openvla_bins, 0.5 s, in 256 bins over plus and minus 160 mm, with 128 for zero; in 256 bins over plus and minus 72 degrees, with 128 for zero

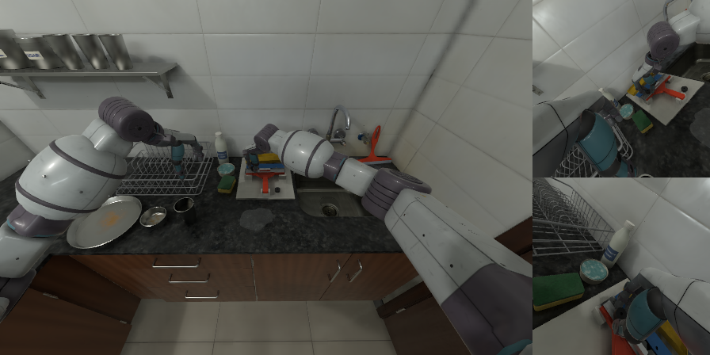R -63 -51 907, 1 74 67, -45 -59 67, 18, tips 22 40 152, 33 79 154, 9 76 154. L -276 -44 646, 0 74 67, -26 65 -72, 87, tips 22 -5 153, 30 -111 155, 6 -112 154. Base. Head 0 42. Camera 645, 0 -74 -67

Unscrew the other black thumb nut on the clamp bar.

129 127 128 129 90 95 5 128 122 129 129 131 128 128 130 129 128 128 128 128 128 128 186 128 128 128 128 128 128 128 128 128 128 128 128 128 128
